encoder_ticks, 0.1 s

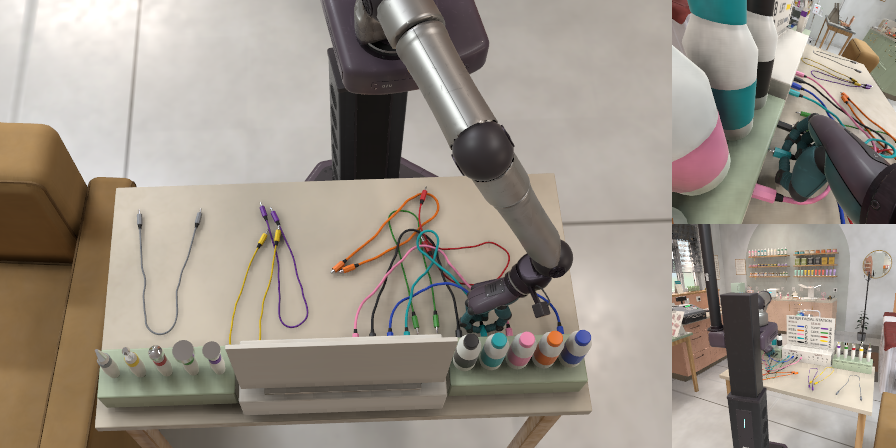R joints -10 92 24 68 98 -67 11, 556 84 828, 35 -9 -93, -26 -97 0, 1, tips 15 35 106, 19 56 108, 6 45 63, -10 43 55, -22 42 50. Torso joints 914. Base. Camera 1097 -319 2581, -44 8 -90, 22 98 -1
1931,3092,2322,2826,3161,1287,2169,1,15,35,106,19,56,108,6,45,63,-10,43,55,-22,42,50,914,0,0,2048

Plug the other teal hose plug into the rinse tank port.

1932,3090,2323,2822,3162,1285,2163,0,20,55,93,23,37,94,6,45,62,-11,43,55,-22,42,50,914,0,0,2048
